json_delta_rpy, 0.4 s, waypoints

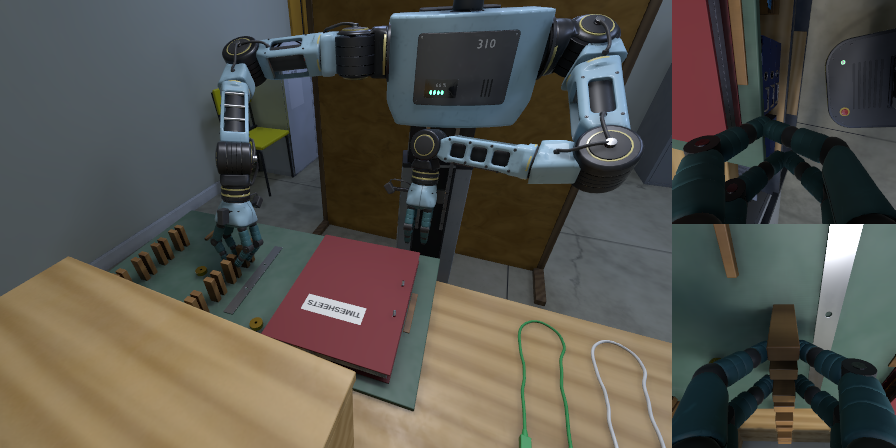R 401 -468 52, 30 -6 -95, 18 98 0, 13, tips 18 -15 131, 19 15 131, -19 15 131, -19 -15 131. L 254 -68 35, 28 -4 -96, -94 17 -28, 0, tips 18 -10 122, 19 -18 130, -19 -4 131, -19 6 131. Base. Camera 901 -129 519, -80 -17 -57, -18 98 -5

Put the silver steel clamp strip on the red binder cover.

{"right": {"position": {"x": 4.1, "y": -1.4, "z": -2.7}, "grip": 0.00, "thumb": {"thumb_x": 0.0, "thumb_y": 23.0, "thumb_z": -11.5}, "index": {"index_x": 0.0, "index_y": -32.5, "index_z": -19.6}, "middle": {"middle_x": 0.0, "middle_y": -32.5, "middle_z": -19.6}, "ring": {"ring_x": 0.0, "ring_y": 33.5, "ring_z": -20.5}}, "left": {"position": {"x": -0.9, "y": 0.0, "z": -22.3}, "rotation": {"roll": -0.7, "pitch": -1.6, "yaw": 0.0}, "grip": 0.04, "thumb": {"thumb_x": 0.0, "thumb_y": 20.4, "thumb_z": 9.2}, "index": {"index_x": 0.0, "index_y": 7.8, "index_z": 1.6}, "middle": {"middle_x": 0.0, "middle_y": -5.5, "middle_z": 0.9}, "ring": {"ring_x": 0.0, "ring_y": 5.0, "ring_z": 1.0}}}
